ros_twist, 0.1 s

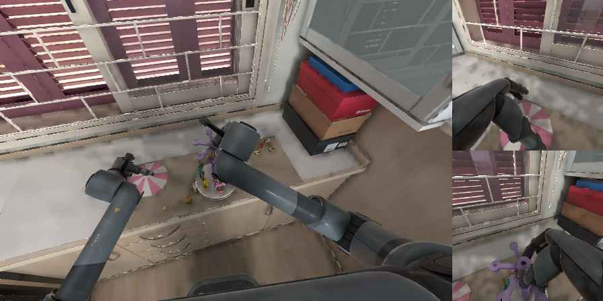R 536 -23 268, 25 50 -83, 82 -56 -10, 13, tips 16 25 124, 25 64 125, 6 45 63, -14 43 56. L 560 274 139, 44 -43 -79, -63 -77 7, 96, tips 17 13 122, 29 -106 123, 6 -104 125, -13 -40 67. Base. Camera 126 -9 730, 63 -7 -78, -12 -99 0

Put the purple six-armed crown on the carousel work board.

right_twist: {linear: {x: -0.001, y: -0.019, z: -0.002}, angular: {x: 0.00, y: 0.00, z: 0.00}}
right_gripper: {position: 0.000}
right_thumb: {thumb_x: 0.000, thumb_y: 0.000, thumb_z: 0.000}
right_index: {index_x: 0.000, index_y: 0.000, index_z: 0.000}
right_middle: {middle_x: 0.000, middle_y: 0.000, middle_z: 0.000}
right_ring: {ring_x: 0.000, ring_y: 0.000, ring_z: 0.000}
left_twist: {linear: {x: 0.010, y: -0.011, z: -0.002}, angular: {x: 0.00, y: 0.00, z: -0.09}}
left_gripper: {position: 0.096}
left_thumb: {thumb_x: -0.002, thumb_y: -0.009, thumb_z: 0.004}
left_index: {index_x: -0.004, index_y: 0.024, index_z: 0.011}
left_middle: {middle_x: 0.000, middle_y: 0.025, middle_z: 0.000}
left_ring: {ring_x: 0.000, ring_y: 0.000, ring_z: 0.000}
cmd_vel: {linear: {x: 0.000, y: 0.000}, angular: {z: 0.00}}
